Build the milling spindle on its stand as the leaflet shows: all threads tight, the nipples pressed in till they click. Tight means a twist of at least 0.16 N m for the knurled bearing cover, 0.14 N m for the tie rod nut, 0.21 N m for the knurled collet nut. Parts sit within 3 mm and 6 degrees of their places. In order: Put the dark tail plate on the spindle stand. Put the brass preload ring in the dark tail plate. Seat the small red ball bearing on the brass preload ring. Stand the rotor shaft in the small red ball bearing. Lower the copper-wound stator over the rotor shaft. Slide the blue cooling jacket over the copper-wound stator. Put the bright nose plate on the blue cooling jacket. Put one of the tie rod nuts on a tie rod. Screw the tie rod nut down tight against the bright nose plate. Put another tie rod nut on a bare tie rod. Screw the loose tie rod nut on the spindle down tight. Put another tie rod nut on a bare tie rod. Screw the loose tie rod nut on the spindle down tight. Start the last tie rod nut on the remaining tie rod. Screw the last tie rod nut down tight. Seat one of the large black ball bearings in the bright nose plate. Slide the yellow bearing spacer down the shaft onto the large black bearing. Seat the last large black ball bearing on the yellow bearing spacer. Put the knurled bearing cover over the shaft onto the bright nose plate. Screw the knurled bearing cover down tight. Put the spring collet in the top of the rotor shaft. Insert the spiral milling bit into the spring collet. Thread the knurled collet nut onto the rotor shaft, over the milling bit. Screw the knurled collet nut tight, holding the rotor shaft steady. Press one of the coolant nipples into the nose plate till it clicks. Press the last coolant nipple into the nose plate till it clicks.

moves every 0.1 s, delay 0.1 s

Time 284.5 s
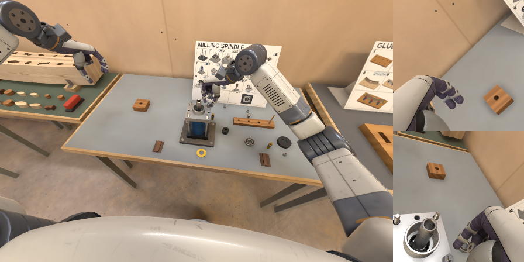C552 R515595361488598488432500573012t510526625i515562625m506543574r490540566l478539559e593584301 L408572374500600500471500404061t515491624i524416625m506415625r490460566l478461560e372550279

R519500488t505507500
R523500501t502502500
R516501512t500500499
R498501516t499499500i500493498
R480500512i500494498
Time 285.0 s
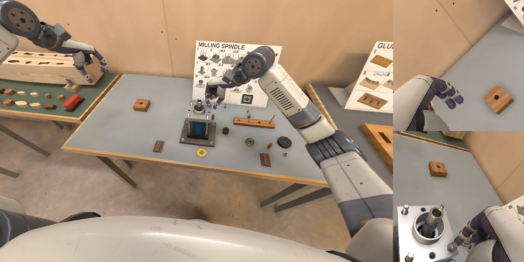C552 R520595359487598488432500573009t516531624i515567626m506543574r490540566l478539559e598584298 L408572374500600500471500404061t515491624i524416625m506415625r490460566l478461560e372550279

R476500499i500499500
R485499488
R502500483t505506499
R519500488t505507499
R524501501t502502500
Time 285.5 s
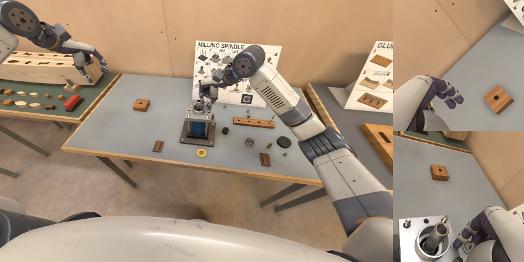C552 R514595358487598488432500573009t514529625i516563626m506543574r490540566l478539559e594584300 L408572374500600500471500404061t515491624i524416625m506415625r490460566l478461560e372550279

R516501512t500500501
R498501516t499499500i500493498
R480499511i500495499
R475499499i500499500
R483500489
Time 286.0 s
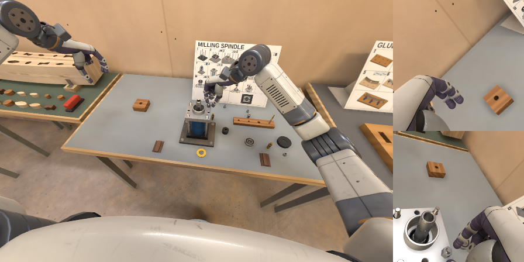C552 R516595362487598488432500573008t515530625i515563625m506543574r490540566l478539559e594584300 L408572374500600500471500404061t515491624i524416625m507415625r490460566l478461560e372550279

R490500488t505505499
R495500495t505508499
Rt502503500
Rt500501500
R503500499t499499500
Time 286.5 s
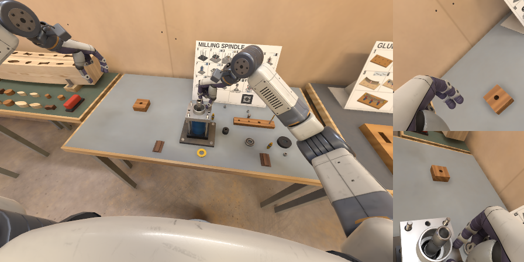C552 R512595358487598488432500573007t516531624i516563626m506543574r490540566l478539559e593584301 L408572374500600500471500404061t515491624i524416625m507415625r490460566l478461560e372550279

R513500495
R523500493
R524500501
R516500512
R499501517
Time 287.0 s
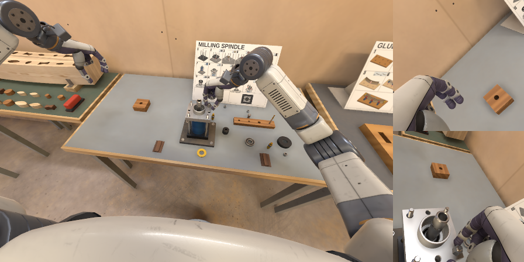C552 R518595357487598488431499573011t515530624i515570627m506543574r490540566l478539559e598585298 L408572374500600500471500404061t515491624i524416625m506415625r490460566l478461560e372550279

R480500512i500494498
R476500499i500499499
R485499488
R502500483t505505500
R518500487t506507500
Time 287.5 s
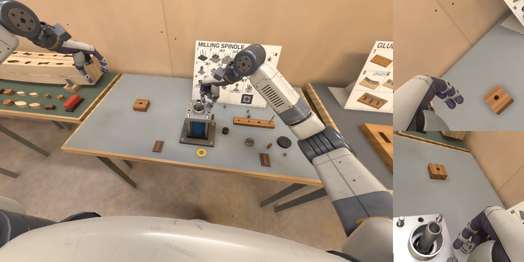C552 R514595360487598488432500573012t510525625i516562625m506543574r490540566l478539559e593584301 L408572374500600500471500404061t515491624i524416625m506415625r490460566l478461560e372550279

R523500501t502502500
R515500512
R499501517t499499500
R481500512i499495500
R476500499i499499500
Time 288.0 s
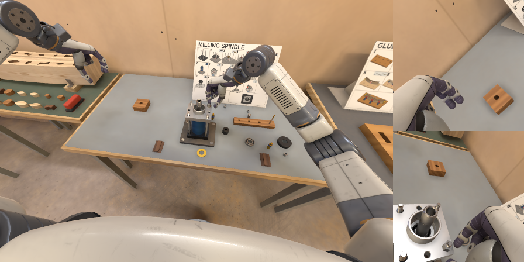C552 R519595361487598488432500573008t516531624i516564625m506543574r490540566l478539559e596584299 L408572374500600500471500404061t515491624i524416625m507415625r490460566l478461560e372550279

R484500488
R498500490t504506499
R512500499t504507499
R513500502t501502499
Rt500501500
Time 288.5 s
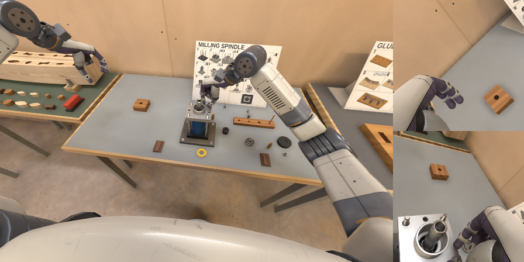C552 R515595359487598488432500573008t515530624i515563625m506543574r490540566l478539559e594585300 L408572374500600500471500404061t515491624i524416625m506415625r490460566l478461560e372550279

hold
hold
R500496500t500497500i500503500
R500491500
R500481501
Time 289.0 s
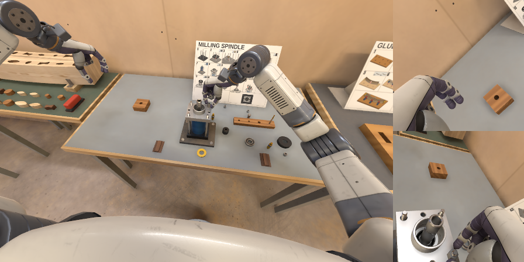C552 R517594359487598488432500573008t515530624i515563625m506543574r490540566l478539559e595584300 L408572374500600500471500404061t515491624i524416625m506415625r490460566l478461560e372550279

R501474501
R501473501
R501478501e500484506
R501487501
hold
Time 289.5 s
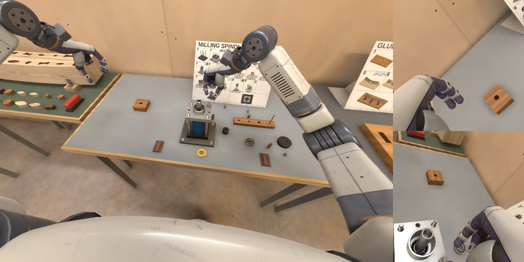C552 R517583360487598488432500573011t515528624i515565625m506543574r490540566l478539559e594578303 L408572374500600500471500404061t515491624i524416625m506415625r490460566l478461560e372550279

hold
hold
R503501505502500498500
R507503511504499496500
R513510520506499494500
R517520527508499492500
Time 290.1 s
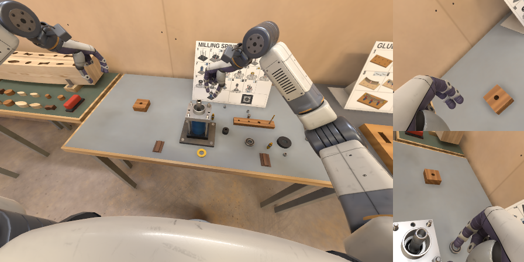C552 R518582362490599491431500573011t515528624i515565625m506543574r490540566l478539559e594576303 L408572374500600500471500404061t515491624i524416625m507415625r490460566l478461560e372550279

R519530531509499490500
R519536531510499489500
R519541531511499489500
R519543530511498489500
R519544529511498489500
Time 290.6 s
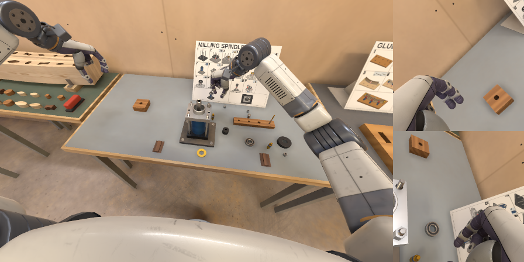C552 R529598378507600507430500571011t515528624i515565625m506543574r490540566l478539559e595579302 L408572374500600500471500404061t515491624i524416625m507415625r490460566l478461560e372550279

R517544527512498489500
R516544524511499490500
R514541522510499491500
R511532516508499493500
R507523510506499495500
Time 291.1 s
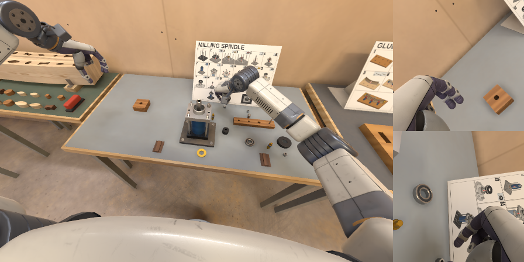C552 R538620393525593525428501569011t515528624i515565625m506543574r490540566l478539559e593586300 L408572374500600500471500404061t515491624i524416625m506415625r490460566l478461560e372550279

R503511505
hold
R500500500
hold
R501501500
R502505502
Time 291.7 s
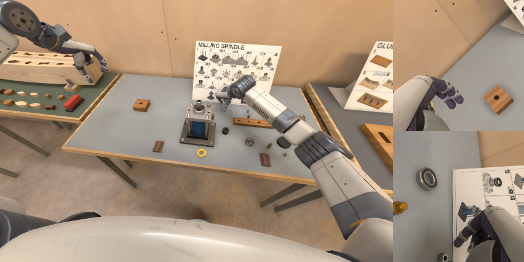C552 R541626396529591530427500569011t515528624i515565625m506543574r490540566l478539559e592588299 L408572374500600500471500404061t515491624i524416625m506415625r490460566l478461560e372550279

R503510503
R504514505
R504516505
R503512504
R502507502
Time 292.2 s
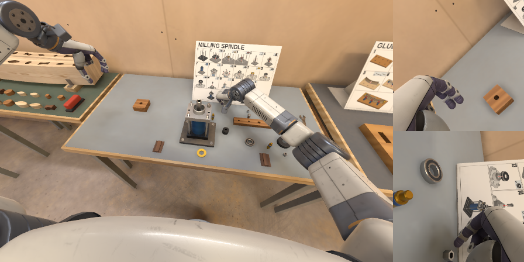C552 R542631398529591530427500569011t515528624i515565625m506543574r490540566l478539559e591589299 L408572374500600500471500404061t515491624i524416625m506415625r490460566l478461560e372550279

R501503501501499500500
hold
hold
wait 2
Rt500506500i500496500 L500500500
hold
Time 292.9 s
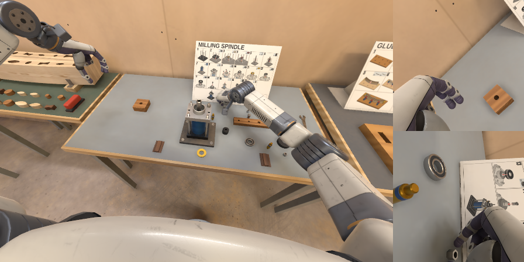C552 R543633398529591531427500568011t515528624i515565625m506543574r490540566l478539559e591590299 L408572374500600500471500404061t515491624i524416625m506415625r490460566l478461560e372550279

Ri500496500
Rt500505500i500496500
Rt500505500i500496500
Rt500505500i500496500
Rt501503499i501498499
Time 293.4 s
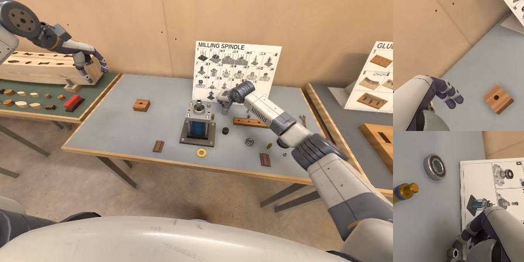C552 R543633398529591531427500568002t514535625i515560626m506543574r490540566l478539559e591590299 L408572374500600500471500404061t515491624i524416625m507415625r490460566l478461560e372550279

Rt501508497i501492497m500500498r500500499l501501499
Rt502512495i502488495m500500497r500500497l501501497
Rt501507498i501493498m500500497
Rt501505499i501495499m500500497r500500497l500500498
Rm500500497r500500497l500500498
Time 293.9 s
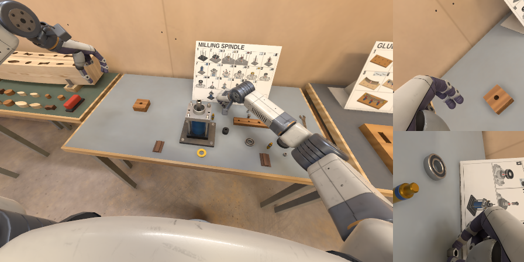C552 R543633398528591531427500568001t515535624i516559625m506544571r490540563l479540556e591590299 L408572374500600500471500404061t515491624i524416625m507415625r490460566l478461560e372550279

R500500500t501506498m500500497l500500498
R500498500t501507498i501494498m500500497r500501497l500501498
R500494500t501506498i501495498m500500497l500501498
R500485501m500500497e503491503
R500478501r500501499e504488504
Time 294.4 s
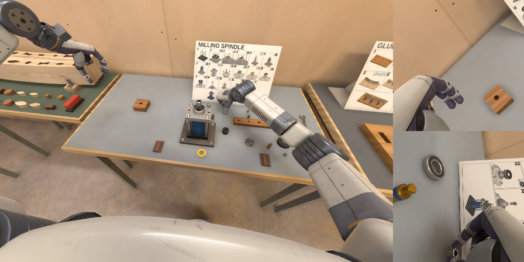C552 R543632398529591531427500568001t515535624i516559625m506544567r490541559l478541553e591590299 L408572374500600500471500404061t515491624i524416625m506415625r490460566l478461560e372550279

R500477500e504489504
R500484499
R500490500
hold
hold
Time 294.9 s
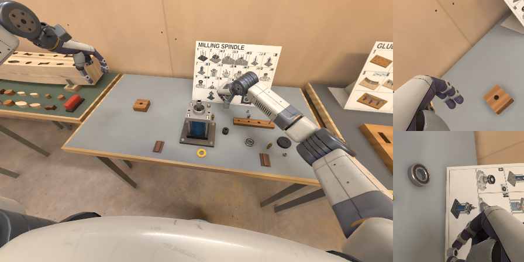C552 R543623398529591531427500568001t515536624i516560625m506544565r490542558l478541553e593586300 L408573374500600500471500404061t515491624i524416625m506415625r490460566l478461560e372550279

hold
R497493498
R494485494
R489473488
R484467481
R478462476t501506498i500494498
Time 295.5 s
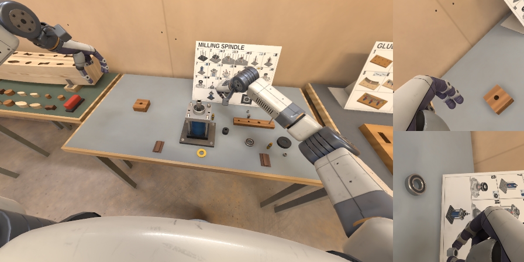C552 R540616394528591531427499568001t515536624i516560625m506544565r490542558l478541553e594584300 L408573374500600500471500404061t515491624i524416625m506415625r490460566l478461560e372550279

R475463474500499500500t501508498i500492498m500501499r500501499l500501499
R473463472t501509497i501491497
R473465470t502511497i502490497m500501498r499501498l500501499
R472466469500500500500t502512496i502488496l500500499
R471468468t502513496i502487496
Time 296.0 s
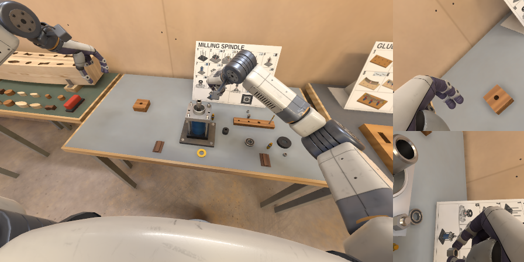C552 R526597380528590532426499567001t515536624i516559625m506545564r490543557l478542552e594579302 L408573374500600500471500404061t515491624i524416625m506415625r490460566l478461560e372550279

R470470467500499500500e490486509
R469472467
R468475465i502487495
R467480464500499500500
R467489464
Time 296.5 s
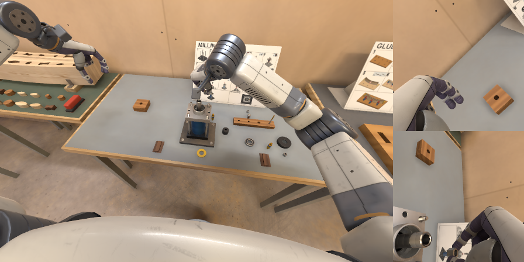C552 R510582362527590533426498567001t515536624i516559625m506545563r489543556l478542551e588573307 L408573374500600500471500404061t515491624i524416625m506415625r490460566l478461560e372550279

R469499466
R473512470500500500500t501511496i502490496
R479522477t501513496i502488496
R487525486t501511496i502490496
R494521494500499501500t501507498i501494498
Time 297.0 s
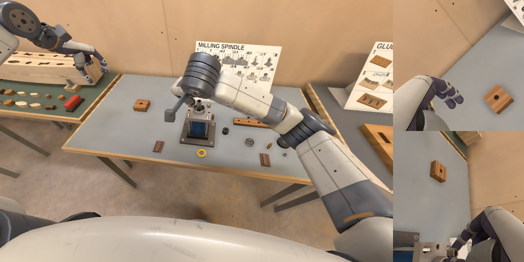C552 R497586346527590534425498566001t515536624i516559625m506545563r489543556l478542551e578575309 L408573374500600500471500404061t515491624i524416625m506415625r490460566l478461560e372550279

R498512498t501505499i501495499
R500504499m500500501r500500501l501500501
Rm500499502
Ri500494498
hold
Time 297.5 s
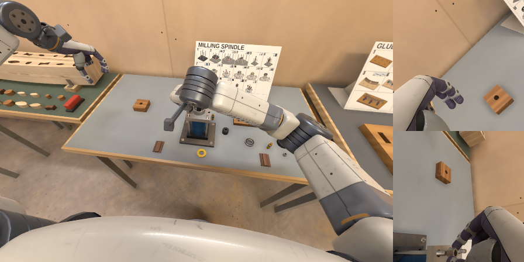C552 R496590345526590534424497565001t515536624i516560626m506544564r490543557l478542552e578579308 L408573374500600500471500404061t515491624i524416625m507415625r490460566l478461560e372550279

R500502501
R500505501
R500508501500500501500
R501509500500501501500
R501509500500502500500t501506498i501494498l500499500
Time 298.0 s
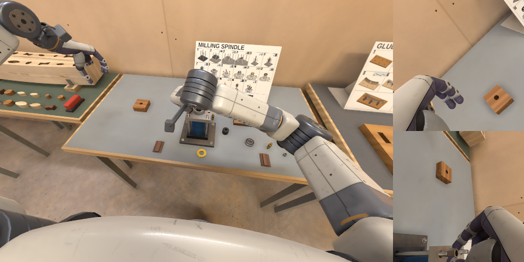C552 R496592346525590534425496566001t515535624i516559625m506544565r490543557l478542552e578580308 L408573374500600500471500404061t515491624i524416625m506415625r490460566l478461560e372550279

R500508500500505500500
R499505501500510500500
R499503501500515500500t501508497i501493498m500501499l501500500e486497504
R499501501500516500500t501510497i501492498r500500499l501501499e487489507
R499501501500513500500t501511496i501490497l500501499e491485507
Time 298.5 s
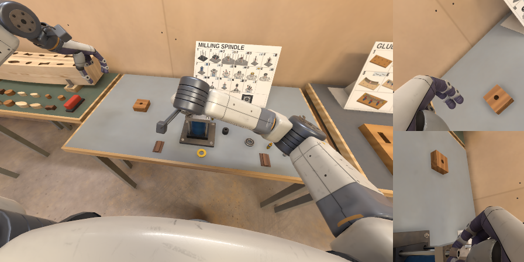C552 R496595346531590530437496577001t515535624i516559625m506545564r490543557l478541552e575581308 L408573374500600500471500404061t515491624i524416625m506415625r490460566l478461560e372550279

R499501501500508499500t501507498i501495498m500500499
R500500501t501506499i501496499m500499500
Rm500500501r500500501l501499501
hold
Rt501505499i500497499m500500501
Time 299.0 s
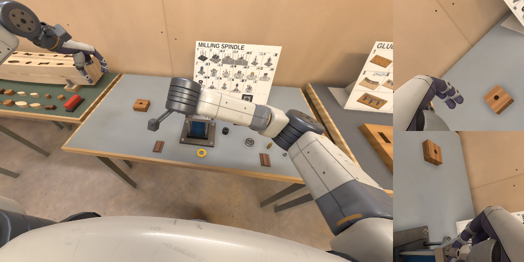C552 R496595346534590527444496583002t515535625i516559625m507545564r490542557l478541552e572577310 L408572374500600500471500404061t515491624i524416625m506415625r490460566l478461560e372550279

Rt500502499i500499499m500500499r500500499l500501500
Rt500499500i500501500
Rt500497500i500503500l500501499
Rt500497500
hold
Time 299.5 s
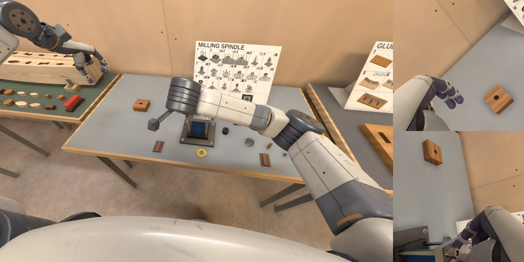C552 R496595346534590527444496583005t515532625i516561625m507545563r490542557l478542552e572577310 L408573374500600500471500404061t515491624i524416625m506415625r490460566l478461560e372550279

Rt500498500m500500502r500499502l500499501
Ri499501500m500500504r500500504l501497503
R500500499m500499504r500499503l500499503
R502500493498501500500m500499507r500499506l501498503e504492502
R506500489496501499500l501499505e507483504
R511499497m500500505r500499505e513480503
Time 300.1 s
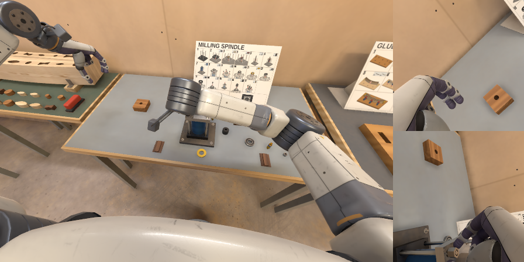C552 R496595345534590526445497583008t515530625i515564625m507543568r490541561l478540555e573576310 L408573374500600500471500404061t515491624i524416625m506415625r490460566l478461560e372550279

R512500508r500500502e513481502
R499500515i501492499e500487503
R482500514i500497500
R476500503i500499500m499500501
R483500491i500501500r500500501l500500501
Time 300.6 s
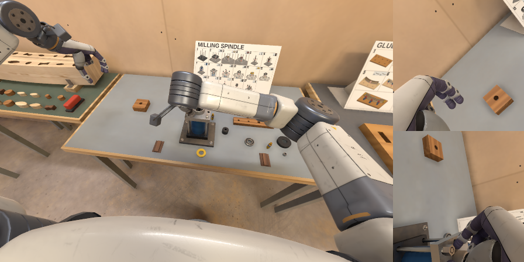C552 R496595348535591523445500584008t515530625i515562625m507543573r490540565l479539559e573568312 L408572374500600500471500404061t515491624i524416625m507415625r490460566l478461560e372550279

R500500483t504506499m500500501
R517500485t504508498
R523500497t502503499
R518500510t501500500
R500500516t499499501i500493499
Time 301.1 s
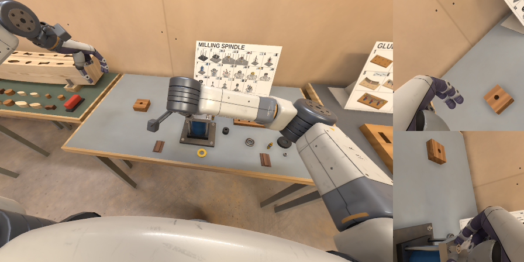C552 R497594343535591524445499583009t516531624i515569626m507543574r490540566l479539560e576569311 L408572374500600500471500404061t515491624i524416625m506415625r490460566l478461560e372550279

R482500514
R476500503i500499500
R483500491i500501500
R500499483t505506499e501498500
R516500484t506508498
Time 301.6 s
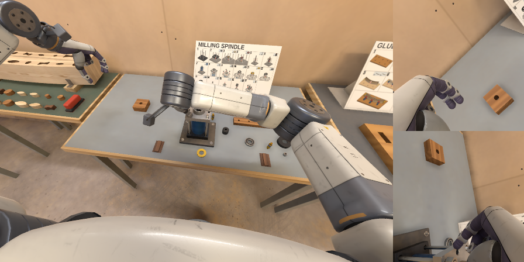C552 R493595347535591523445500584014t511524626i515563625m507543574r490540566l479539560e570569312 L408572374500600500471500404061t515491624i524416625m506415625r490460566l478461560e372550279

R523500497t502503499
R518501510
R500501516t499499501i500493499
R482500514
R476499503i500499500
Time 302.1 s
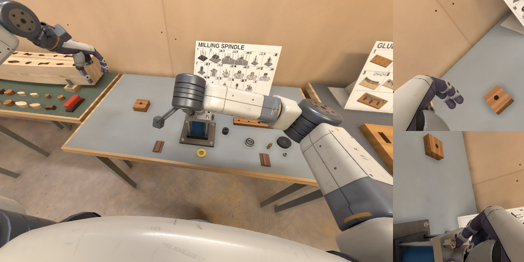C552 R498595347535591523445500584007t516531624i515564626m507543574r490540566l479539560e576569311 L408572374500600500471500404061t515491624i524416625m507415625r490460566l478461560e372550279

R483500490
R500500483t504506499
R517500485t504508498
R523500498t501503499
R518500510t499500500
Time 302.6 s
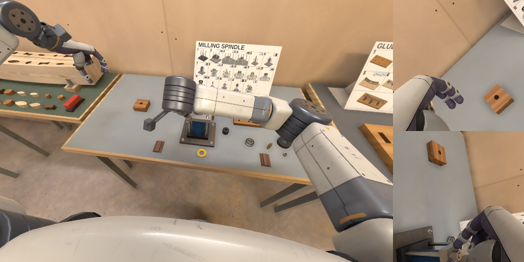C552 R495595343535591524445499583008t515530625i515565626m507543574r490540566l479539560e574569312 L408573374500600500471500404061t515491624i524416625m507415625r490460566l478461560e372550279

R500500515t499499500
R482500514e481492505
R476500503e477493505
R483500491
R500499483
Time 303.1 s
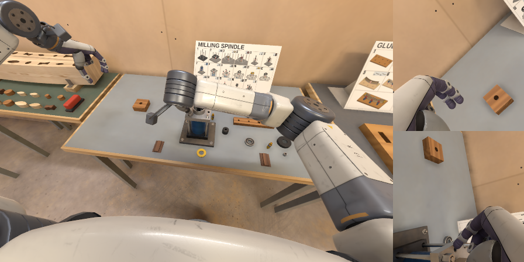C552 R494595348536591523445500584013t511525625i515563626m507543574r490540566l479539560e572567312 L408572374500600500471500404061t515491624i524416625m506415625r490460566l478461560e372550279

R516500484t505508499
R523501497t502503500
R518501510t500501500
R500500516t499499500
R482499514
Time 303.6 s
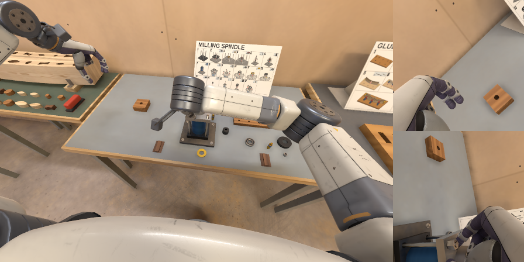C552 R499595345535591523445500584008t516531624i515565626m507543574r490540566l479539560e577569311 L408573374500600500471500404061t515491624i524416625m506415625r490460566l478461560e372550279

R476500503
R483500490
R500500483t505506500
R516500484t505508499
R523500497
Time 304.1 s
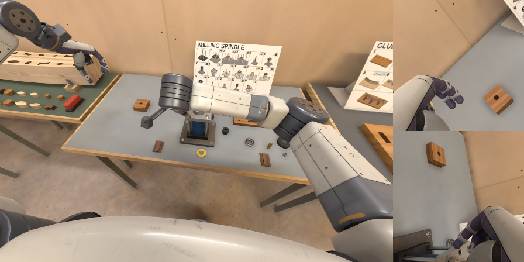C552 R493595344535591523445500583010t514528625i515563626m507543574r490540566l479539560e571569312 L408573374500600500471500404061t515491624i524416625m507415625r490460566l478461560e372550279

R520500508t500501500
R512501509t499499500
R504500504i500497499
Ri500499500
hold
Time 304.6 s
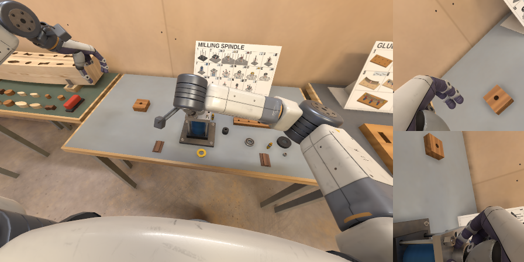C552 R500595346535591523445500583007t515531624i515563626m507543574r490540566l479539560e578569311 L408572374500600500471500404061t515491624i524416625m506415625r490460566l478461560e372550279

hold
hold
R489500507
R477500512i499501499e477492506
R475500503e476494505
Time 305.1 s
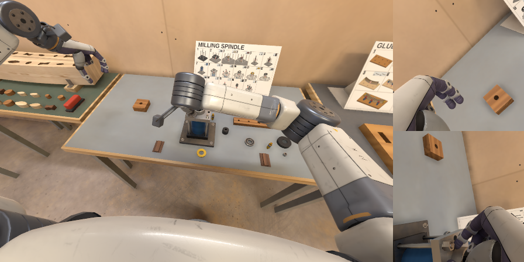C552 R497595348535591523445500584007t515530624i515563626m507543574r490540566l479539560e576569311 L408572374500600500471500404061t515491624i524416625m506415625r490460566l478461560e372550279

R483500490i500501500
R499500482t504506499
R516500484t505508499
R523500497t502503500
R518500510
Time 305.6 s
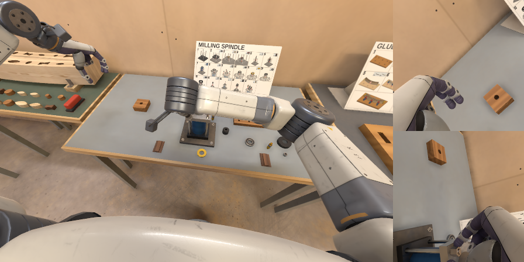C552 R497595343535591524445499583010t515531624i515568626m507543574r490540566l479539560e574569312 L408573374500600500471500404061t515491624i524416625m506415625r490460566l478461560e372550279

R500501516t499499500i500493499
R481500514
R475500503i500499500
R483500490
R500499483t505506499
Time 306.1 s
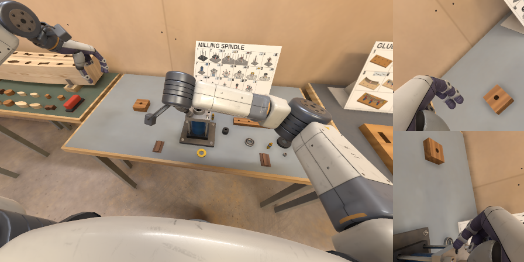C552 R493595347536591523445500584015t510523625i515563625m507543574r490540566l479539560e572569312 L408573374500600500471500404061t515491624i524416625m506415625r490460566l478461560e372550279

R517499485t505509499e517501497
R523500497t502503500e522497497
R517501509t500501500e514497498
R500501515t499499500
R482500514i500497499
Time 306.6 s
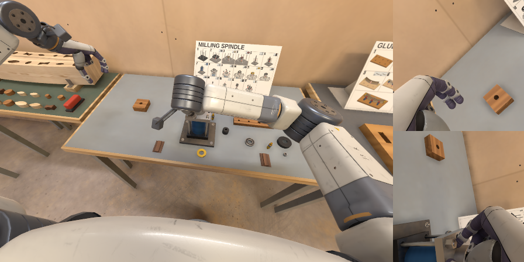C552 R499595346535591523445500584007t516531624i515564626m507543574r490540566l479539560e577568311 L408572374500600500471500404061t515491624i524416625m506415625r490460566l478461560e372550279

R476500503i500499500
R483500491
R500499483t505506499i500501500
R517500485t505508499
R523501497t502503500
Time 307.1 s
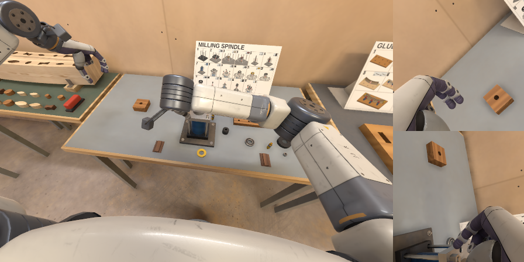C552 R494595344535591523445500583008t515529624i515563625m507543574r490540566l479539560e571568312 L408572374500600500471500404061t515491624i524416625m506415625r490460566l478461560e372550279

R518500510t500501500
R500500515t499499500i500494499
R482500514
R476500503
R483500491
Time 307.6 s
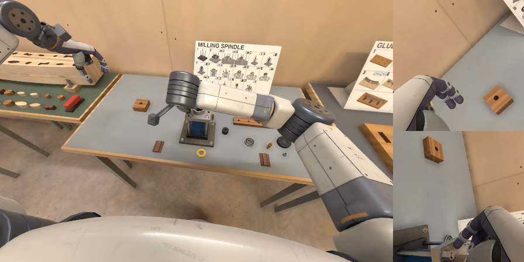C552 R495595348535591523445500584011t513527625i515563625m507543574r490540566l479539560e573569312 L408572374500600500471500404061t515491624i524416625m507415625r490460566l478461560e372550279

R500499484t504506499
R517499485t504508499e517498498
R523500497t501503500e522497497
R518501509t500501500e515499497
R500501515t500499500i501494499
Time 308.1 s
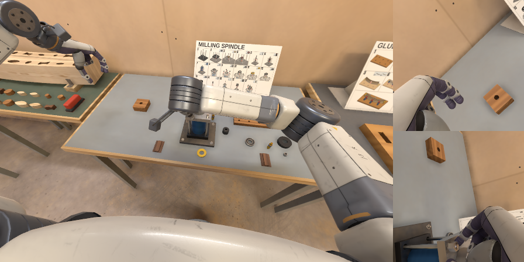C552 R498595344535591524445500584009t516531624i515567626m507543574r490540566l479539560e576568311 L408572374500600500471500404061t515491624i524416625m506415625r490460566l478461560e372550279

R482500514t499499500
R476500503
R482500492
R497499490t505506499i500501500
R511500496t505508499
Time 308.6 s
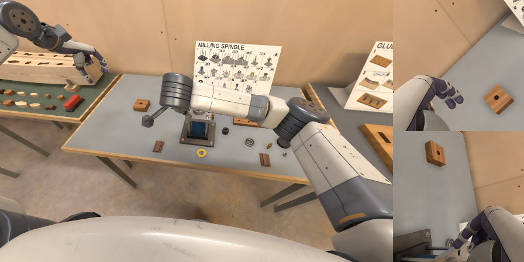C552 R492595346535591523445500583013t513525625i516563625m507543574r490540566l479539560e570568312 L408573374500600500471500404061t515491624i524416625m507415625r490460566l478461560e372550279

R513501500t503506499
Rt501503500
Rt499500500
Rt499498500
R500500499t499498500
